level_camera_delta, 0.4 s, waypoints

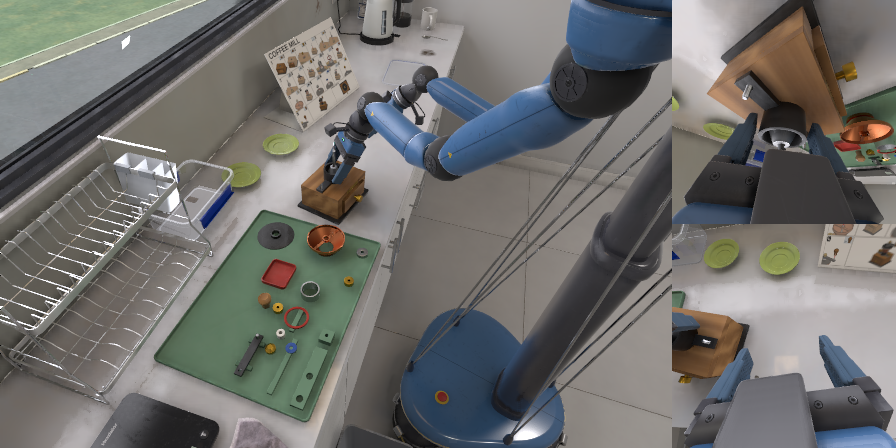R 119 735 1172, -64 75 13, 20 0 98, 94. L 0 776 978, -44 89 -13, 28 0 -96, 72. Base. Camera 1737, 1 71 70, 100 -1 0

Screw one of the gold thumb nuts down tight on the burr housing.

R500500500 L521459506500500500500 B500500500
